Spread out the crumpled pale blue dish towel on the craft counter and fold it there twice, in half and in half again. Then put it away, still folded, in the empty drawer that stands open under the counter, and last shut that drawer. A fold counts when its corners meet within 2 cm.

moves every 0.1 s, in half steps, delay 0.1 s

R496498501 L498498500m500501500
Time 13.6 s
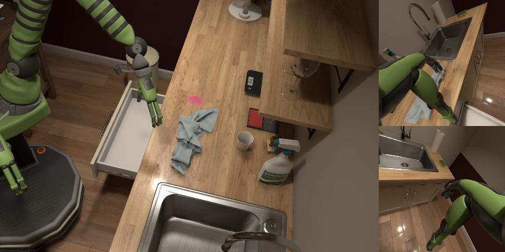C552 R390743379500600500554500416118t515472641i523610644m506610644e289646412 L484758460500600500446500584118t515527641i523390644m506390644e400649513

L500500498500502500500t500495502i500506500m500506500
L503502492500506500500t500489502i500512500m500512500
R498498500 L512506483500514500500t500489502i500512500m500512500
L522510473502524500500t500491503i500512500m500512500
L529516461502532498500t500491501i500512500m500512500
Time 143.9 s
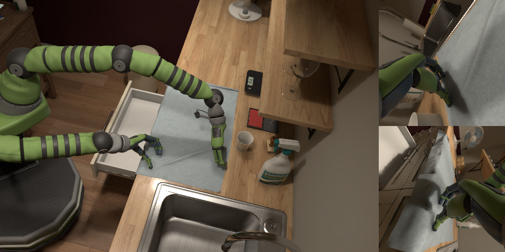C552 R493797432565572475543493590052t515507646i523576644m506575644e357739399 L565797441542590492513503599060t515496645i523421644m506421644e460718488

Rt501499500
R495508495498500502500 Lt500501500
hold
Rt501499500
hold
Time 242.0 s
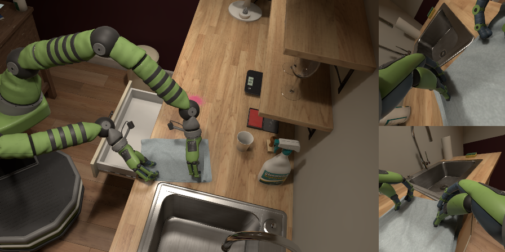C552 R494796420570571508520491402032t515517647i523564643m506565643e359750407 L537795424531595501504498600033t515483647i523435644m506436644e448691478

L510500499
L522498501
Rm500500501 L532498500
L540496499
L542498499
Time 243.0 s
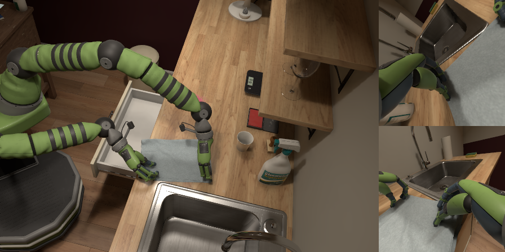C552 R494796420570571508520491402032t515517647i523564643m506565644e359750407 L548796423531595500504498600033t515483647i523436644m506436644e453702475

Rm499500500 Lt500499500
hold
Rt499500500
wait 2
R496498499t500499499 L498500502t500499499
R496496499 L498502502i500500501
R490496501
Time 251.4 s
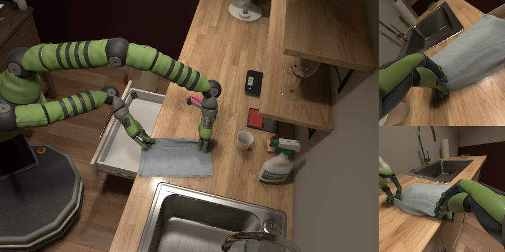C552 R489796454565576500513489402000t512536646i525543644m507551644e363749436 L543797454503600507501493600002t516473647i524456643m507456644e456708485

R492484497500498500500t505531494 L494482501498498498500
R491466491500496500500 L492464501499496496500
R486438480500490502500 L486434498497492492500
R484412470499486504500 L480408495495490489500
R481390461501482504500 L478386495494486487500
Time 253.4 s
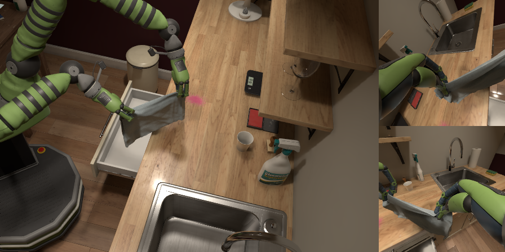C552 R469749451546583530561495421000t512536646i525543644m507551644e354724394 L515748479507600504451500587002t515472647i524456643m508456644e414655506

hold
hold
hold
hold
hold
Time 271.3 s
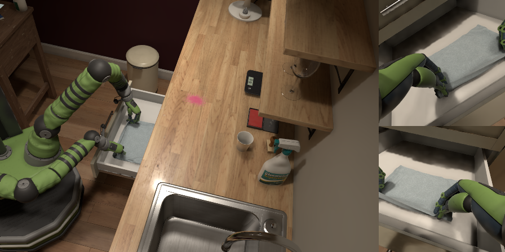C552 R438903510492591540596518479000t512536646i526543644m507552645e361842413 L451903562479598493408483534001t513472647i522457644m509455645e427769524

R504500497t503478501i498520500m500512499 L506498501t501513500i500480500m499481499
R502492498t501480499i498517500m500510500 L502492498t500515500i500485500m499486500
R502480500t500492499i499507500m500503500 L502482496t500506500i499495500m499495500
R504460499t500499500i500501500 L504466499t500501500
R506442499t500501500 L506450497
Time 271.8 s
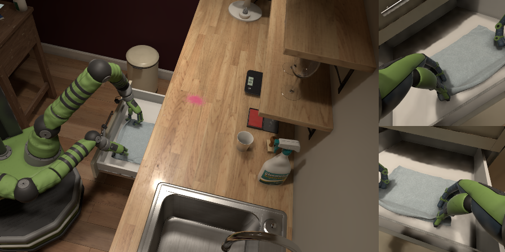C552 R439902509492591540596518478034t515516646i523566643m506565643e361841413 L453902562479598493408482534035t515484647i523434644m506435644e427768524

R511426493e500470502 L512440502500502498500
R514420488498500498500 L522436505500506498500e471472488
R519424474499500496500 L538442519499512496500
R525430461497500494500 L557452530497522494500
R534438444495500491500 L574460548497530492500
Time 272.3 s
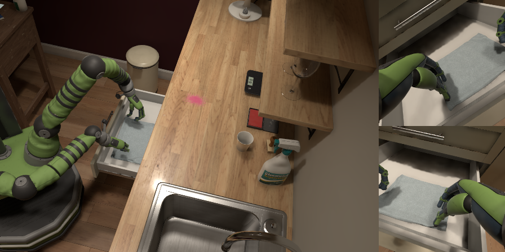C552 R442890507493592540596517478032t515517647i523565644m506564644e361836413 L456892563480598494409483537033t515483647i523435644m506435644e421763522

R537444432495500489500 L589470558497538490500
R542448423495500489500 L598476565496542487500
R543450421495500489500 L604480568496544487500
R543450419493500489500 L604480570496544485500
R543450419494500487500e490486468 L604480568496544485500
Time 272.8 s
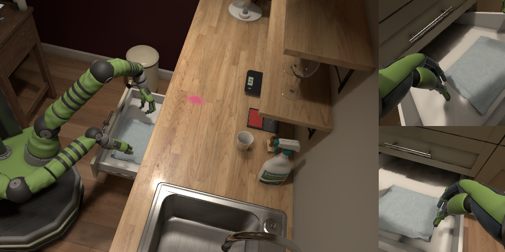C552 R449879494499593537597510478032t515517647i523565644m506564644e359830407 L473886574485599496419490558033t515483647i523435644m506435644e431773526

R540452423494500487500e490488470 L598480565496542485500
R538454428495500489500 L591482560496538487500
R530464441497500492500 L574486550497530490500
R522472458497498494500 L554490537499524492500
R514482474 L531492522499514494500
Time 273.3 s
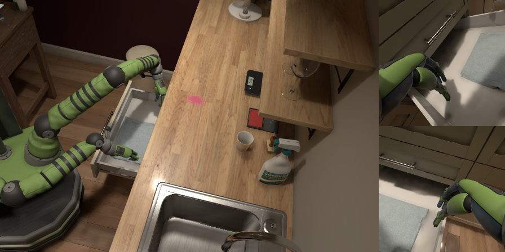C552 R458870480506594534597502478032t515517647i523565644m506564644e357827401 L493883586492600496437498578033t515483647i523435644m506435644e440790537

R506490487
hold
hold
hold
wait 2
L500498500
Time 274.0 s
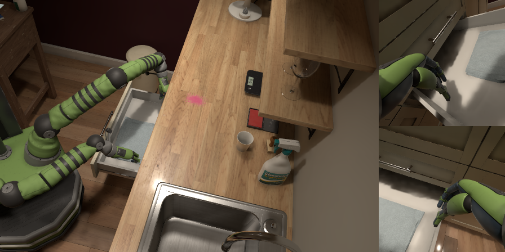C552 R460868476507594533598500478032t515517647i523565644m506564644e357826400 L497882589494600496442500582033t515483647i523435644m506435644e441795540

hold
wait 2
R497498490502500498500 L486496496t500498500i500503500m500503500
R497498475504500497500 L469492490t500496500i500506500m500505500e498484486
R498498453507500495500 L442486478498500502500t500496500m500505500e487460476
R499498433509500495500 L417480469496500503500t500496500i500506500m500505500e478444471
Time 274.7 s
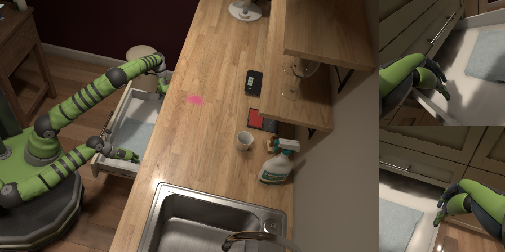C552 R460868474508594534598500478032t515517647i523565644m506564644e356826399 L495882588494600496442500582027t515481647i523439644m506439644e441794539

R499498417511500493500 L396476462494500503500t500496500i500506500m500505500e465428471
R500502407513500492500 L382474458493498505500t500496500i500506500m500505500e459424473
R500512407515500492500 L377474454491498505500t500496500i500506500m500505500
R500526409515500492500 L375474453491500505500t500496500i500506500m500505500
R501540415515500494500 L375474453491500505500t500496500i500506500m500505500
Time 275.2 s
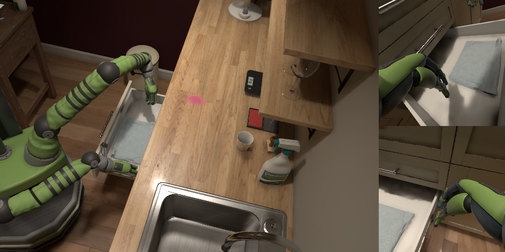C552 R460869459512590541598497478032t515517647i523565644m506564644e351831386 L475877581492599492441502581013t515475647i523448644m506446644e434780533

R500552421513500494500e465562441 L375474453491500505500t500496500i500506500m500506500
R502562426513500494500 L375474453493500505500t500496500i500505500m500506500
R501566430513500494500 L375472453493500505500t500497499m500505499
R502558436511500493500 L375472453491500505500t500497499
R501550446509500495500 L375474453491500505500t500497499
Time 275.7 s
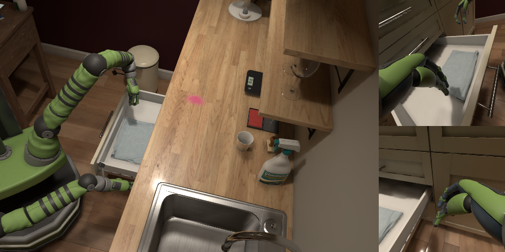C552 R461880444516586549597494478032t515517647i523565644m506564644e344842374 L451873571489599488441504581000t515470646i523456644m506455644e422766530

R501534462507500495500 L377480456491498507500t500495499
R499520478 L378488458t500495499
R499508490 L386506465493500505500t500499500i500501499m500499500
R499502496 L390526474496500503500t500497500i499503498m500501500
L399550483t500497500m500502500
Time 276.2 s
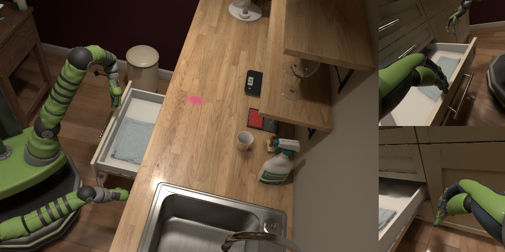C552 R461885438518583552597493478032t515517647i523565644m506564644e340848370 L427871563487598483441506580000t515466646i524455644m506454643e408756527

L407568490
L416578493
L426584496e565558541
L442588496e569568543
L460590499
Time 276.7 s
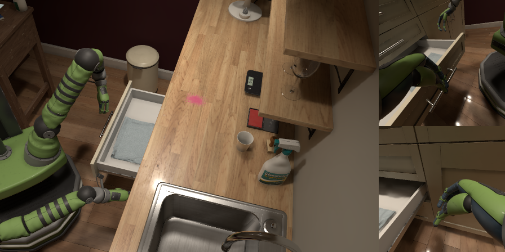C552 R461886438518583552597493478032t515517647i523565644m506564644e340848370 L411884561486597482440506580000t515466646i523455644m506456644e414762532

L478590499
L488586500
L496570499
L498552500
L498530500
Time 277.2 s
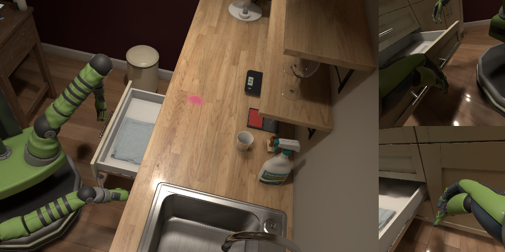C552 R461886438518583552597493478032t515517647i523565644m506564644e340848370 L407901561486597482440506580000t515466646i523455644m506456644e426776540

hold
hold
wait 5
R500498500
hold
hold
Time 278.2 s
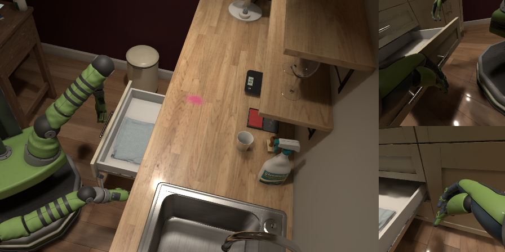C552 R461886438518583552597493478032t515517647i523565644m506564644e340848370 L407904561486597482441506580000t515466646i523455644m506456644e427779542

R498498500
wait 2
L506498501500500498500
L514498498499500496500
L529498496497500492500
L543498492497500490500
L560498488496500485500
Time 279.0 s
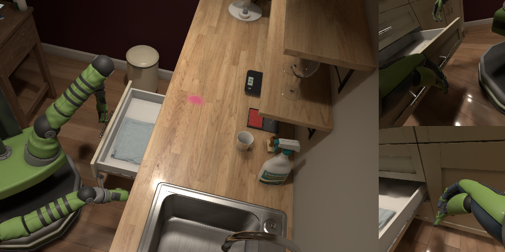C552 R461886438518583552597493478032t515517647i523565644m506564644e340848370 L409904561488597481441508580000t515466646i523455644m506457643e427779542

L581498484496500483500m500499500
L595498480496500481500
L606498477496500481500
L614498475496500481500
L618498473497500479500
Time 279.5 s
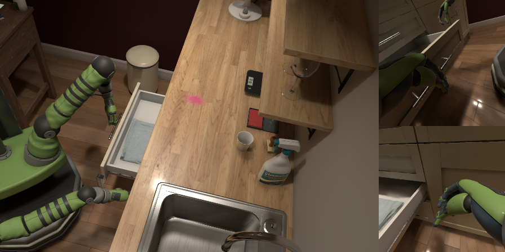C552 R461886438518583552597493478032t515517647i523565644m506564644e340848370 L426904557498598479442516580000t515466646i523455644m506458643e428778540

L620498473495498479500e521508481
L620498473495498479500
L618498473495500479500
L618498473497500479500
L618498475497500479500
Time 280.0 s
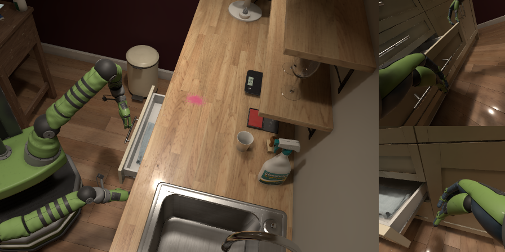C552 R461886438518583552597493478032t515517647i523565644m506564644e340848370 L449904552510597476445526579000t515466646i523455644m506458643e431779536

L620498475497500479500
L620498475495500479500
L618496473495498479500
L616498473495498479500
L610498474496498481500
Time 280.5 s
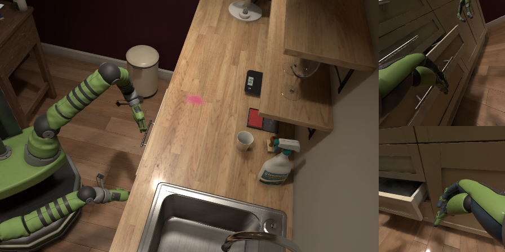C552 R461886438518583552597493478032t515517647i523565644m506564644e340848370 L472904547523594473449535578000t515466646i523455644m506458643e435782534

L600498477498500484500
L585496481498500488500
L567498484499500492500
L554498489
L545498492
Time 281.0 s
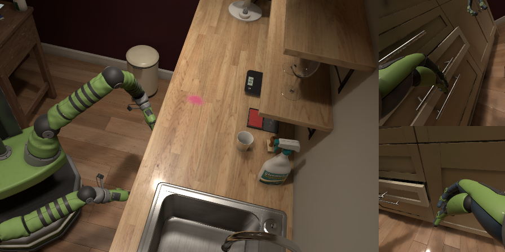C552 R461886438518583552597493478032t515517647i523565644m506564644e340848370 L490904543531591472452540578000t515466646i523455644m506457643e439786533

L539498491
L531498494
L521498495
hold
L504498499
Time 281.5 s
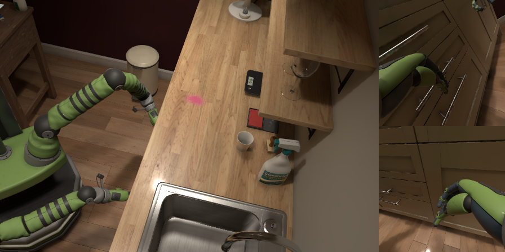C552 R461886438518583552597493478032t515517647i523565644m506564644e340848370 L497904541531591472452541578000t515466646i523455644m506456643e441788532

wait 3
R488494502 L483498504
R473488505e490502487 L462496509
R450478510e477500473 L427490517
R432468513t500497500i500503500m500503500 L400478521
R419460518t500496500m500504500 L384456523t500502501i500496500m500494501
